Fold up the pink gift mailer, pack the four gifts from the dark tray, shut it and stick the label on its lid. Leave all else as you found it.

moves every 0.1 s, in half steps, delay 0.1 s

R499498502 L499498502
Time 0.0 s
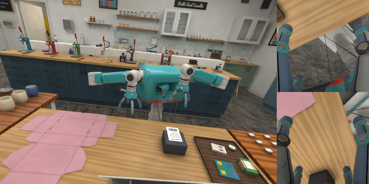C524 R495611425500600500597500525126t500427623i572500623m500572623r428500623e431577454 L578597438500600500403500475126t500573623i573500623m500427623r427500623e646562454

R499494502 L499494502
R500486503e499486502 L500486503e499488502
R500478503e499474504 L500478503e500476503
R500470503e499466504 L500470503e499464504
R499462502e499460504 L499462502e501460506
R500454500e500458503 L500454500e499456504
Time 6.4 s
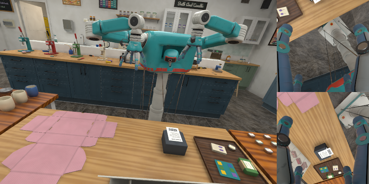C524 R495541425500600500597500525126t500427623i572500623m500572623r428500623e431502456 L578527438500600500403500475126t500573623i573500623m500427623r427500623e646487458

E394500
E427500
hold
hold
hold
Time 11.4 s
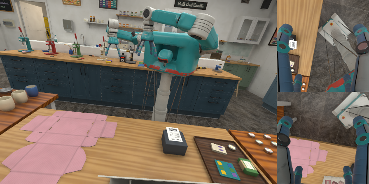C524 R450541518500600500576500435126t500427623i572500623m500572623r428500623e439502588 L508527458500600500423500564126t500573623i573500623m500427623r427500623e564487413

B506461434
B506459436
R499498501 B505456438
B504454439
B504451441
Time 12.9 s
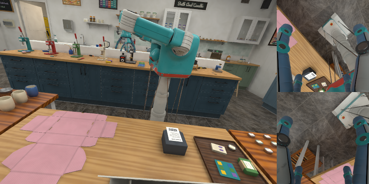C524 R477541592500600500508500400126t500427623i572500623m500572623r428500623e520502649 L475527508500600500492500600126t500573623i573500623m500427623r427500623e482486437

B498429484
B498427489
B498426495
B497425501
B496424507
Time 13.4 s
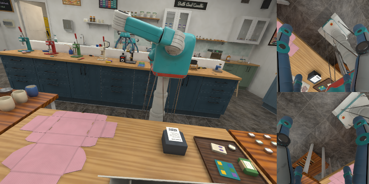C524 R483541599500600500498500400126t500427623i572500623m500572623r428500623e531502651 L472527516500600500502500600126t500573623i573500623m500427623r427500623e473487444

L504496498 B495424507
hold
hold
hold
hold
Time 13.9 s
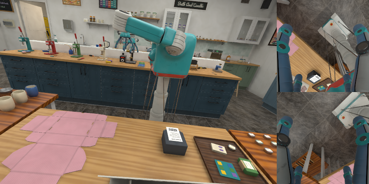C524 R486541601500600500495500400126t500427623i572500623m500572623r428500623e535502652 L474527518500600500505500600126t500573623i573500623m500427623r427500623e472487446

hold
hold
R502494494
hold
hold
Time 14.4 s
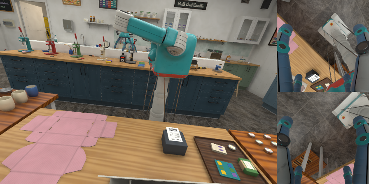C524 R481540597500600500501500400126t500427623i572500623m500572623r428500623e527502651 L474527513500600500499500600126t500573623i573500623m500427623r427500623e477486442

R502500504
R494498498 B500500515
B501500524
B507501509
B515502495
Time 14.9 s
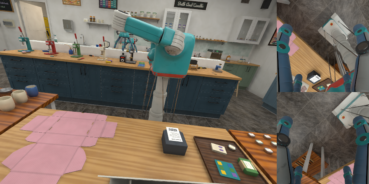C524 R480540598500600500499500400126t500427623i572500623m500572623r428500623e527502652 L470527515500600500501500600126t500573623i573500623m500427623r427500623e472487444

B523501503
B531501503
B538501503
B544501503
B550501503
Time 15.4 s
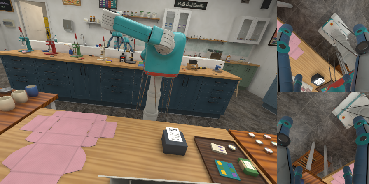C524 R462541599500600500499500400126t500427623i572500623m500572623r428500623e509502652 L452527516500600500501500600126t500573623i573500623m500427623r427500623e454487444

R502498502 B556502503
B561502503
B565502502
B567502501
B569502500
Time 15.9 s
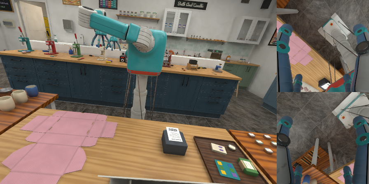C524 R427541599500600500500500400126t500427623i572500623m500572623r428500623e475502652 L418527515500600500500500600126t500573623i573500623m500427623r427500623e421487444

B571502498
B572502497
B572501496
B572501496
B570501496
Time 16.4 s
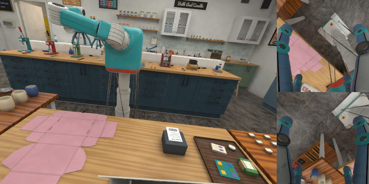C524 R388541599500600500500500400126t500427623i572500623m500572623r428500623e435502652 L380527515500600500500500600126t500573623i573500623m500427623r427500623e382487444

B567501496
B564501496
B561500496
B557500496
B551500496
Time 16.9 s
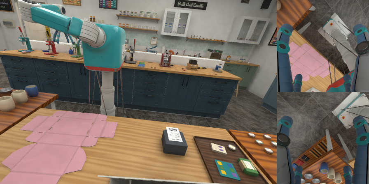C524 R354541599500600500500500400126t500427623i572500623m500572623r428500623e401502652 L345527515500600500500500600126t500573623i573500623m500427623r427500623e348487444

B546500496
B540500496
B533500496
B526500496
B520500496
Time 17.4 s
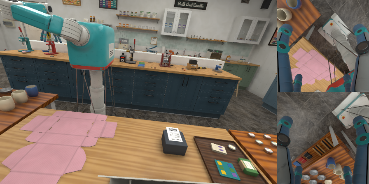C524 R333541599500600500500500400126t500427623i572500623m500572623r428500623e381502652 L325527515500600500500500600126t500573623i573500623m500427623r427500623e328486444

B513500496
B505500498
B501499502
B500499509
B499499518
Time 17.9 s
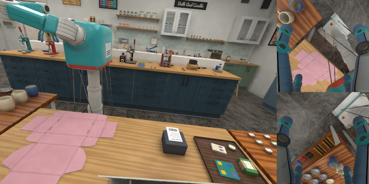C524 R331540599500600500500500400126t500427623i572500623m500572623r428500623e378502652 L323527516500600500500500600126t500573623i573500623m500427623r427500623e324486444

B499499527
R500498498 B499500534
L504496498 B499501538
B500502542
B500504547
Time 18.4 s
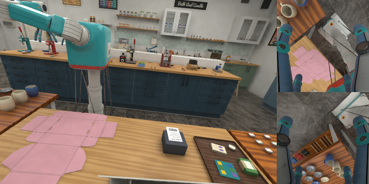C524 R321541590500600500512500401126t500427623i572500623m500572623r428500623e360502649 L322527506500600500488500599126t500573623i573500623m500427623r427500623e332486436

B500505552
B500506558
R500496500 B500507561
L502496499 B500509565
B500511570
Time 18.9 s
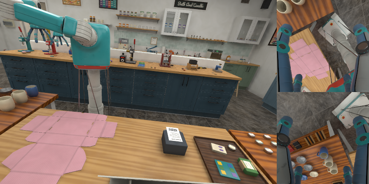C524 R304541571500600500533500405126t500427623i572500623m500572623r428500623e331502637 L324527489500600500467500595126t500573623i573500623m500427623r427500623e349486422

R501498498 B501513575
L500498500 B502515579
B502517579
B502519581
B503522582
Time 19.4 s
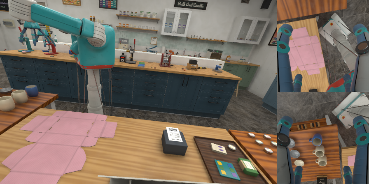C524 R289541540500600500559500419126t500427623i572500623m500572623r428500623e295502610 L332527467500600500441500581126t500573623i573500623m500427623r427500623e376487411

R501496498 B504525578
B503527573
B502529570
B502532572
L503496500 B502535572
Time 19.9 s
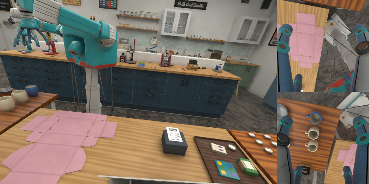C524 R283541501500600500582500442126t500427623i572500623m500572623r428500623e266503569 L346527446500600500418500558126t500573623i573500623m500427623r427500623e406487406

B501537568
L502498499 B501539566
B501541562
B501545552
R502498499 B500547549
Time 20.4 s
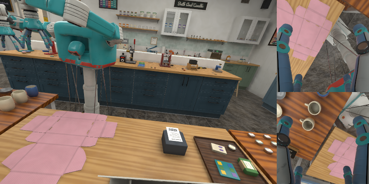C524 R287541464500600500595500469126t500427623i572500623m500572623r428500623e251503524 L365527430500600500405500531126t500573623i573500623m500427623r427500623e433487410

B499549546
B499552540
B499554534
B498556529
B497558525
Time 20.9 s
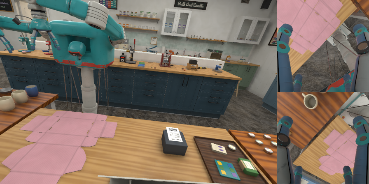C524 R297541438500600500599500490126t500427623i572500623m500572623r428500623e249503491 L380527421500600500401500510126t500573623i573500623m500427623r427500623e451487417

B500500499
B502501482
B501502484
hold
hold
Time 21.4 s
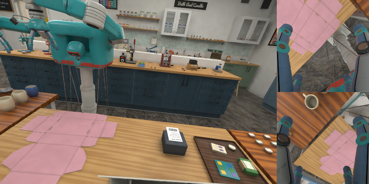C524 R294541440500600500599500486126t500427623i572500623m500572623r428500623e248503494 L376528420500600501401500513126t500573623i573500623m500427623r427500623e448487414

R504494512
hold
hold
hold
hold
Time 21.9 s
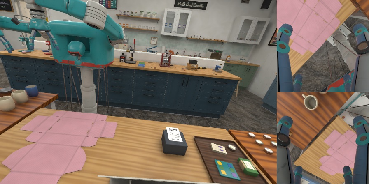C524 R295541442500600500599500486126t500427623i572500623m500572623r428500623e248503495 L377527422500600500401500514126t500573623i573500623m500427623r427500623e448487415

hold
hold
B500500500
hold
hold
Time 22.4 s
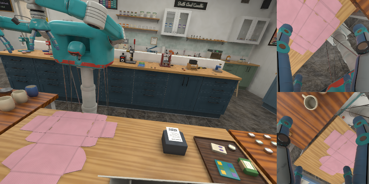C524 R295541442500600500599500486126t500427623i572500623m500572623r428500623e248503496 L377527422500600500401500514126t500573623i573500623m500427623r427500623e448487415

hold
hold
hold
B500500499
B500500495
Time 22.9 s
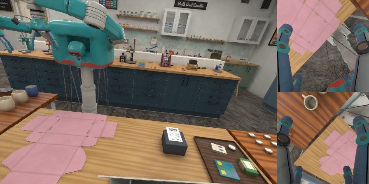C524 R295541442500600500599500486126t500427623i572500623m500572623r428500623e248503496 L377527423500600500401500514126t500573623i573500623m500427623r427500623e448487415

B500500491
B500500490
B500500500
B496500510
B487499525
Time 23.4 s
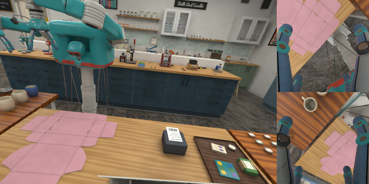C524 R294541444500600500599500485126t500427623i572500623m500572623r428500623e248503499 L376527423500600500401500515126t500573623i573500623m500427623r427500623e446486415

B478499542
R503496508 L503496510 B474499550
R503496506 L503496508 B477501547
B487503535
hold
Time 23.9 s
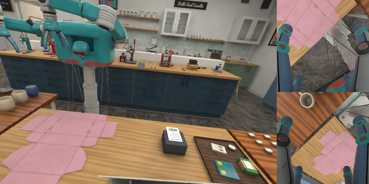C524 R303541445500600500600500497126t500427623i572500623m500572623r428500623e251503491 L387527434500600500400500503126t500573623i573500623m500427623r427500623e458487432

hold
R494498504 L494496502
hold
hold
hold
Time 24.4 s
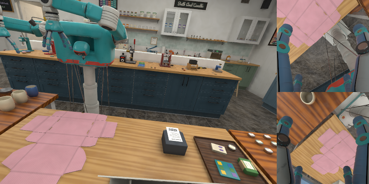C524 R304541443500600500600500498126t500427623i572500623m500572623r428500623e251503490 L388527433500600500400500502126t500573623i573500623m500427623r427500623e459486433

hold
hold
L500496506
B500500500
R500502502 L500502502
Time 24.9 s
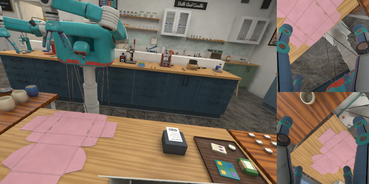C524 R304541443500600500600500498126t500427623i572500623m500572623r428500623e251503490 L388527433500600500400500502126t500573623i573500623m500427623r427500623e459487433

R500516500e500514500 L500514498e500514500
R500528500e500528500 L500528500e500528500
R500540502e500536500 L500540502e502538500
R500542502e500536502 L500544504e502540500
R500542502e500540502 L500542502e500542500
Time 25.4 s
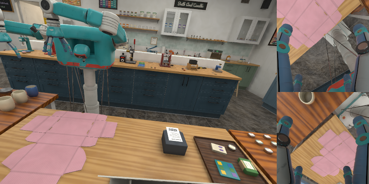C524 R304550442500600500600500498126t500427623i572500623m500572623r428500623e251510490 L388536432500600500400500502126t500573623i573500623m500427623r427500623e459494433

R500540502e500542500 L500540502e500542500
R500538502e500540500 L500538502e500540500
R500536502e500540500 L500536502e500540500
R500538502e500540500 L500536502e500540500
R500538502e500540500 L500536502e500540500
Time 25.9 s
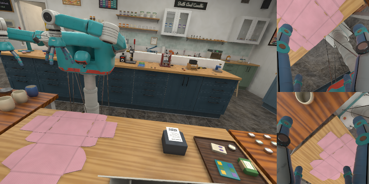C524 R304562442500600500600500498126t500427623i572500623m500572623r428500623e251521490 L388548432500600500400500502126t500573623i573500623m500427623r427500623e459506433

R500538502e500540500 L500538502e500542500
R500536502e500540500 L500538502e500542500
R500528502e500538498 L500530502e500536500
R500516502e500524498 L500516502e500522500
L500502502
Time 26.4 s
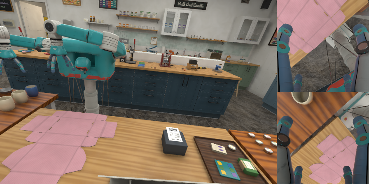C524 R304571442500600500600500498126t500427623i572500623m500572623r428500623e251531490 L388557432500600500400500502126t500573623i573500623m500427623r427500623e459515433

hold
hold
hold
hold
Ri504500498r496500498
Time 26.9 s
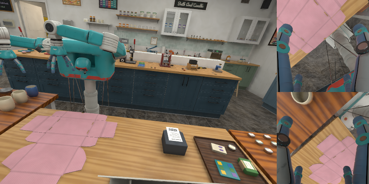C524 R304571442500600500600500498126t500427623i572500623m500572623r428500623e251531490 L388557432500600500400500502126t500573623i573500623m500427623r427500623e459515433

Ri511500495r489500495
Ri517500490r483500490
Ri516500490r484500490
Ri513500490r487500490
Ri509500494r491500494
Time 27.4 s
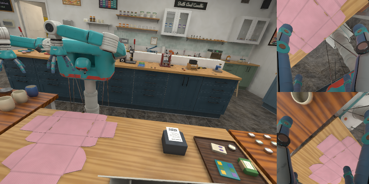C524 R304571442500600500600500498126t500427623i590500613m500572623r410500613e251531490 L388557432500600500400500502126t500573623i573500623m500427623r427500623e459515433

hold
Ri503500498r497500498
R502498502500498500500t500503500m500497500 L502500500t500498500i498500500m500502500r502500500
R518512502500490500500t500506502m500491503 L508516496500494500500t500495502i493500503m500507503r507500503
R538528503500480500500t500502500m500498500 L516536490500488500500t500498500i498500500m500502500r502500500
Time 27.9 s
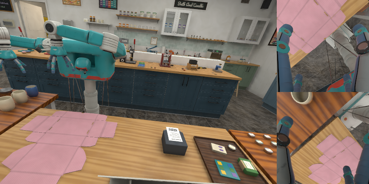C524 R305573443500600500600500501126t500430624i596500609m500569624r404500609e252532489 L388559432500600500400500500126t500571624i571500624m500429624r429500624e460516433

R548538505500474500500t500503501m500495501 L522546485500486500500t500495501i492500502m500508502r508500502
R552540509500472500500t500513502i498500502m500481503r502500502 L524548487500486500500t500487503i479500504m500521504r521500504
R550538513500472500500t500503499i500500499m500498499r500500499 L524548489500486500500t500497499i498500499m500502499r502500499
R548536513498472500500t500501498m500501498 L522546489500488500500t500494501i492500501m500508501r508500501
R546538511498472500500t500498498i501500499m500505497r499500499 L522548487500486500500t500506497i510500496m500490496r490500496
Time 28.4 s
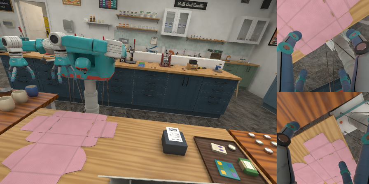C524 R319584445500600500596500526110t500437624i594500610m500561625r406500610e256543478 L394573428500600500401500488108t500562625i559500626m500441626r441500626e466524431

R546538509500472500500t500502499m500500498 L522550487500486500500t500499500i499500500m500501500r501500500
R546538509500472500500t500505500m500498499 L520550488500486500500t500487500i482500500m500518500r518500500
R548536509500472500500t500506500m500496500 L520548486498486500500t500496499i500500498m500500498r500500498
R548536511500472500500m500495500 L522548485498486500500i503500498m500497498r497500498
R550538509500474498500t500506500m500495500 L522546487500486500500t500499499i504500499m500496499r496500499
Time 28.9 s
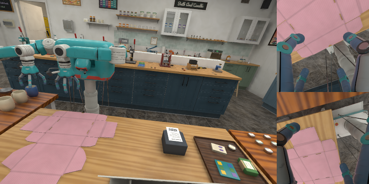C524 R332595447500600500586500551103t500443623i594500610m500558623r406500610e264555468 L400587424500600500403500474100t500558624i556500624m500444624r444500624e472532431

R548540509500474498500t500502500m500496500 L520548488500486500500t500500499i502500499m500498499r498500499
R546540509500472500500t500504500m500495500 L520548486500486500500t500494500i491500500m500509500r509500500
R546538509500472500500t500507500m500495500e537528469 L522550485500488500500t500499500i501500499m500499499r499500499
R550536509500472500500t500509500m500495500e537510463 L526552487500486500500t500494500i496500500m500504500r504500500
R550536509498472500500t500507500m500495500e539512467 L524550487500486500500t500485499i483500499m500517499r517500499
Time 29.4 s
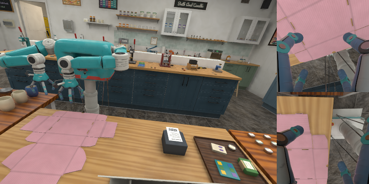C524 R345607449500600501570500572087t500451623i594500610m500551623r406500610e274563459 L406602420500600501408500462095t500554623i554500624m500446624r446500624e477540431

R548536509498474500500t500506500m500495500e541524475 L522546487498486500500t500498499i497500499m500503499r503500499
R548538511500474500500t500505499m500495500e543532479 L522546489498486500500t500499500i495500499m500505499r505500499
R548538509500472500500t500505497m500495500e543530479 L524548489500486500500t500505501i504500500m500496500r496500500
R548538509500472498500t500504497m500495500 L522548487500486500500i498500500m500502500r502500500
R548540509500474498500t500505495m500492495 L520550486500486500500t500499500i499500500m500501500r501500500
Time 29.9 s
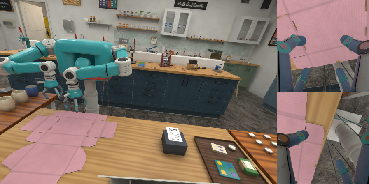C524 R358618451500600500549500587072t500460621i595500610m500545623r405500610e286570453 L412616416500600500413500450083t500550624i547500623m500453623r453500623e481548433

R548540511500474500500t500505496m500495497 L518548486500488500500i495500500m500505500r505500500
R548538509500472500500t500505495m500495495 L520548488500488500500t500491499i487500498m500513498r513500498
R548536507500472500500t500504496m500496495 L522550487498486500500t500496500i499500500m500501500r501500500
R546538507498472500500t500502497m500495495 L522550487498486500500t500491499i489500498m500511498r511500498
R548538507498472500500m500495495 L522550487500486502500t500498500i503500501m500497501r497500501
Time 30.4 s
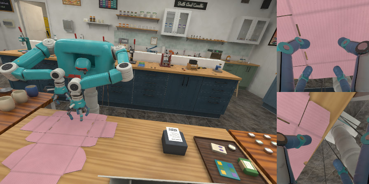C524 R371629453500600500525500597055t500467614i595500610m500535616r405500610e299577450 L417630412500600500420500439069t500543623i539500623m500461623r461500623e483556435

R550536509500472498500t500502497m500495495 L524548485500486500500t500497500i500500501m500500501r500500501
R550536509500474498500t500507497m500496496 L526548485500486500500i503500501m500497501r497500501
R546536507500474500500t500502498m500496498 L522546489500488500500
R528522505500482500500t500501499m500496499 L514528494498492500500
R510504504t500501500m500497500
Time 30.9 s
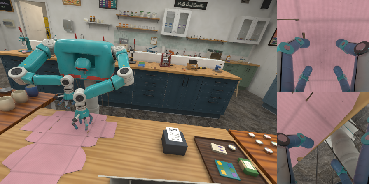C524 R383639454500600501502499600045t500470611i595500610m500529611r405500610e311581448 L423643408500600500428500431066t500540623i540500623m500460623r460500623e484563437

hold
R500496502t500503500 L500496502
Rt500499500m500497499
Rt500501500i502500498m500499500r498500498
L500494502
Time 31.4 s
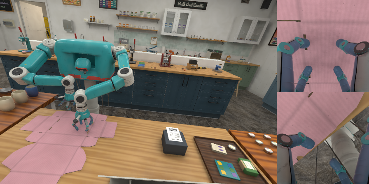C524 R384639454500600500502500600040t500472611i595500610m500526611r405500610e311581448 L423643408500600500428500431066t500540623i540500623m500460623r460500623e485563437

R500494502
L500494502
hold
hold
hold
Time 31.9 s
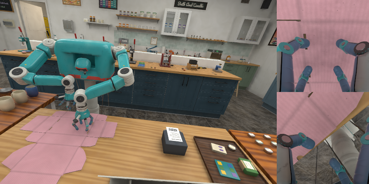C524 R384639454500600500502500600039t500473611i594500610m500526611r406500610e311581448 L423643409500600500428500431066t500540623i540500623m500460623r460500623e485562437

R500496502t500503504i495500504m500497502r505500504
Rt500520507i473500516m500500512r527500516
Rt500535505i450500521m500496517r550500521
Rt500544495i433500514m500493515r567500514
Rt500533492i453500506m500491508r547500506
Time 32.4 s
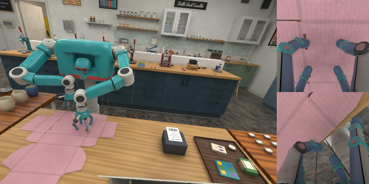C524 R384639454500600500502500600007t500505619i549500632m500526628r451500632e311581448 L423643409500600500428500431066t500540623i540500623m500460623r460500623e485562437

Rt500521490i476500500r524500500
Rt500508494i492500499r508500499
Rt500502498i492500497m500493497r508500497
Rt500493505i495500490m500489488r505500490
Rt500485508i498500474m500492473r502500474
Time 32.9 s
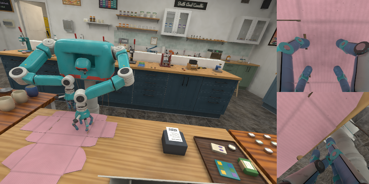C524 R384639454500600500502500600000t500518614i513500630m500521629r487500630e311581448 L423643409500600500428500431066t500540623i540500623m500460623r460500623e485562437

Rt500483508i505500464m500498465r495500464
Rt500485508i510500469m500495468r490500469
Rt500492504
Rt500495502i503500494m500503494r497500494
Ri502500498m500503497r498500498
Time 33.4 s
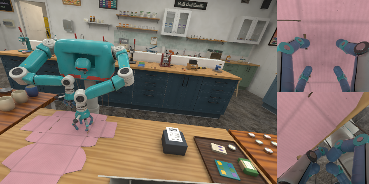C524 R384639454500600500502500600000t500504621i518500592m500517593r482500592e311581448 L423643409500600500428500431066t500540623i540500623m500460623r460500623e485562437

hold
L498500502
Ri501500500r499500500 L498506502
L498510502
L498508500
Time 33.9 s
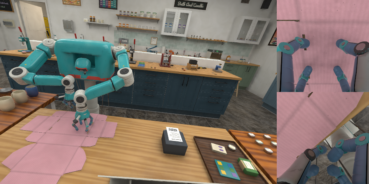C524 R384639454500600500502500600006t500501623i519500591m500519591r481500591e311581448 L423644409500600500428500431066t500540623i540500623m500460623r460500623e484563437

L498506500
L500504502
L500504502
L500502502
hold
